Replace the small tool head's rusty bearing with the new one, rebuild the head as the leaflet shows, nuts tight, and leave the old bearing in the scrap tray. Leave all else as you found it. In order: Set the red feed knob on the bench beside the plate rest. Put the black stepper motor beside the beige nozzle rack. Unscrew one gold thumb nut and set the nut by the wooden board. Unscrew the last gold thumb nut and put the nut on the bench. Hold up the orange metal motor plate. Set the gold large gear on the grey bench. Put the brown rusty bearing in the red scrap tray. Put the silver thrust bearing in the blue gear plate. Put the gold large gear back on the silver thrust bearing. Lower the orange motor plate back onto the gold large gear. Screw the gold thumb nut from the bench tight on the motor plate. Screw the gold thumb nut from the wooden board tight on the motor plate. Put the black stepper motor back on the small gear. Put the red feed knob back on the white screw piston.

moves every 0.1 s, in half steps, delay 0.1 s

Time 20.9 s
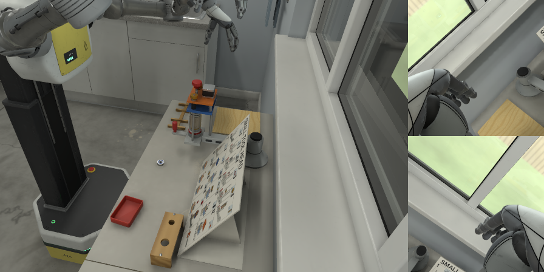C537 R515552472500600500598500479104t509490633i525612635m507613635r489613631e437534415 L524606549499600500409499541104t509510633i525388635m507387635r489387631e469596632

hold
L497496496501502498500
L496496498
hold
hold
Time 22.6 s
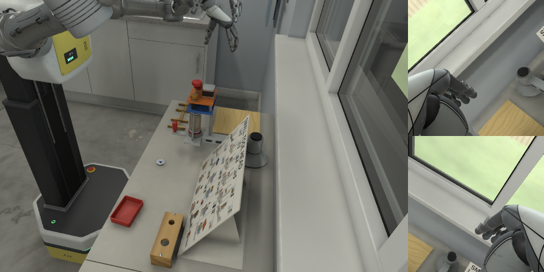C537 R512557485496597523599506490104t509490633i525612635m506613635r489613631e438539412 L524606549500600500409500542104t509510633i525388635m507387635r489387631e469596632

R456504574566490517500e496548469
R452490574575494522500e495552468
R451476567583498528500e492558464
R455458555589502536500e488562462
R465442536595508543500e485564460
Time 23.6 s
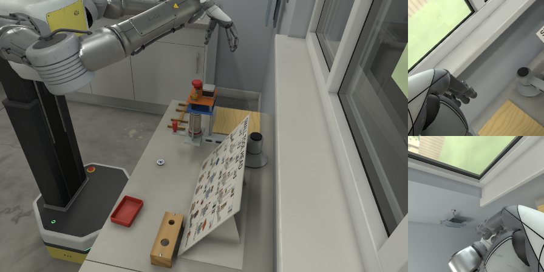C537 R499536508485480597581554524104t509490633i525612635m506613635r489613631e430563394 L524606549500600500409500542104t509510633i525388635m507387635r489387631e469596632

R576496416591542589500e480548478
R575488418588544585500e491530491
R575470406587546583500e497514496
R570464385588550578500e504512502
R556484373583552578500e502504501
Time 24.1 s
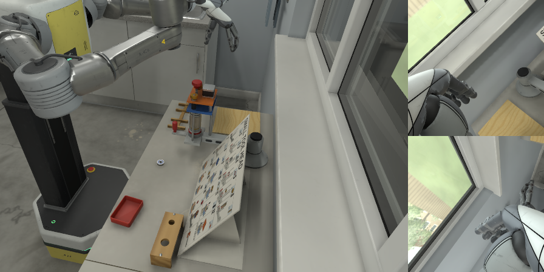C537 R522528484553430547545571555104t509490633i525612635m506613635r489613631e424572388 L524606549500600500409500542104t509510633i525388635m507387635r489387631e469596632

R537514375580550579500e502504501
R513542387573548580500e502506501
R489564406566544580500e502506501
R468582424561540582500e500502500
R451600438557538585500e502508501
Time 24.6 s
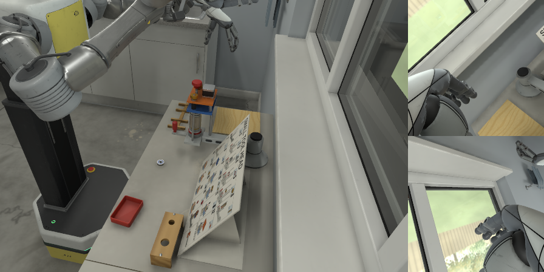C537 R531536451595477479530550581104t509490633i525612635m506613635r489613631e423573387 L524606549500600500409500542104t509510633i525388635m507387635r489387631e469596632

R443618449553534587500e502514501
R442626460551528588500e502520501
R443622470549522583500e501526498
R441612482547518577500e500530500
R438598492543514573500e498528499
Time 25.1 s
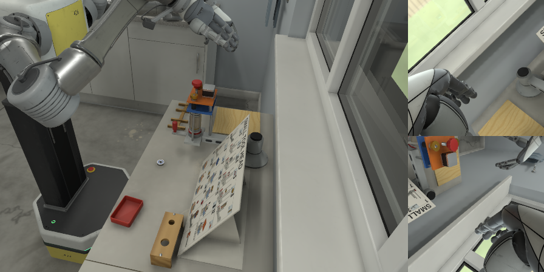C537 R518568438573557463524529593104t509490633i525612635m506613635r489613631e422577386 L524606549500600500409500542104t509510633i525388635m507387635r489387631e469596632

R436580498540510566500e498524499
R436564502534508559500e499528502
R441546505531506553500e503526504
R444534507527504546500e503522504
R450526505521502541500
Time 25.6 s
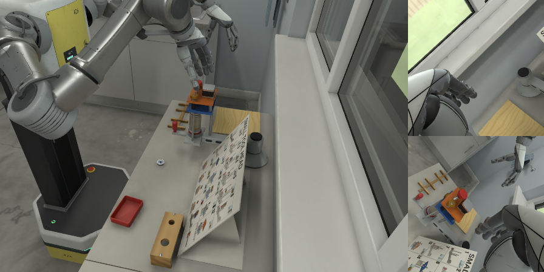C537 R500590438528595485521509597104t509490633i525612635m506613635r489613631e419584385 L524605549500600500409500542104t509510633i525388635m507387635r489387631e469595632

R460514503517500532500
R467508503514500525500
R474504502510500519500
R485502503
hold
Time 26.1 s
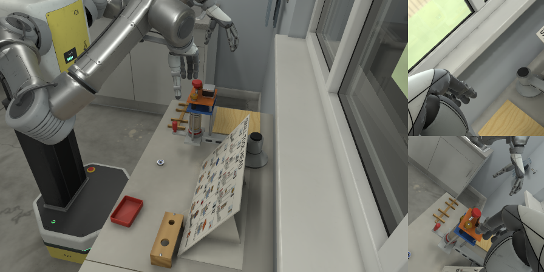C537 R490594439502600499521500598104t509490633i525612635m506613635r489613631e418587384 L524606549500600500409500542104t509510633i525388635m507387635r489387631e469596632

R497500501501500503500
R497498501
hold
hold
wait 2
R495496502
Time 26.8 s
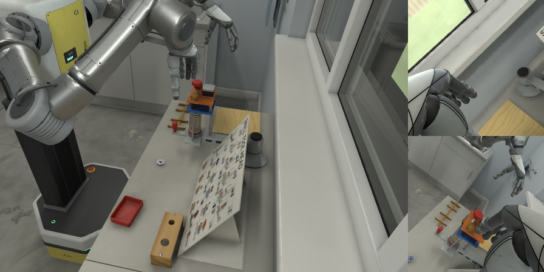C537 R489595440500600500520500598104t509490633i525612635m506613635r489613631e418587384 L524606549500600500409500542104t509510633i525388635m507387635r489387631e469596632

hold
hold
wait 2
Lr500507501
Lr499535497
Li501500500r500565471
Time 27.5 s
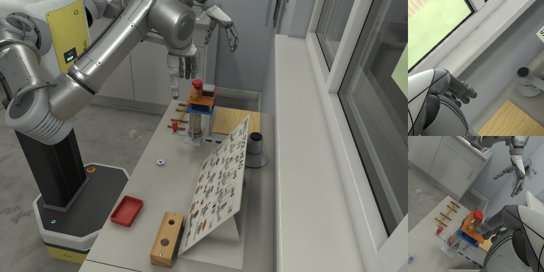C537 R489595440500600500521500598104t509490633i525612635m506613635r489613631e418587384 L524606549500600500409500542104t509510633i525388635m507387635r489392632e469596632

Lr500557448
Lr503529447
Lr501506474
Lr501501493
Lr500500496
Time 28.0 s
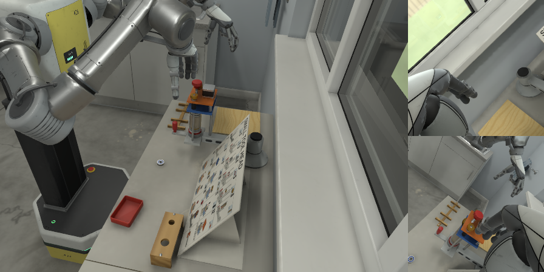C537 R489595440500600500520500598104t509490633i525612635m506613635r489613631e418587384 L524606549500600500409500542104t509510633i526388635m507387635r489457576e469596632

L496498495500502500500t501495501i500504501m500503500
L490498481500508500500t501492501i500507501m500507500
L481496463500516500500t502490500i500510500m500510500
L475496444500524500500t502490500i500510500m500510500
L470496432500530500500t502490500i500510499m500510500
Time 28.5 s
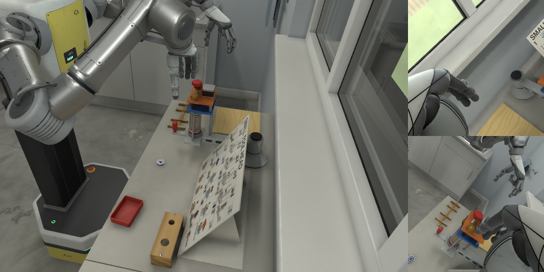C537 R489595440500600500521500598104t509490633i525612635m506613635r489613631e418587384 L522606544500600501413500549087t510500634i526398636m506396635r489457572e470596630

L466496423500534500500t502490500i500510500m500510500
L465494420498534499500t502490500i500510500m500511500
L465496420497534501500t502491500i500505500m500511500
L465496420497536501500t501496500i500505500m500505500
L465496420500536500500t500497500i500504500m500504500
